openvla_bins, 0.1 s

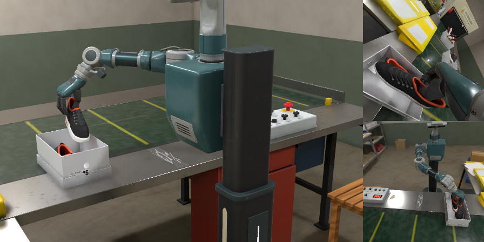R -410 -30 1686, -8 90 42, -81 19 -55, 0, tips 16 39 123, 21 56 125, 4 52 124, -12 49 121, -28 52 109. Camera 696, -1 -95 -31

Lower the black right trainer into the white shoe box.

130 132 129 128 128 128 0 128 128 128 128 128 128 128 128 128 128 128 128 128 128 128
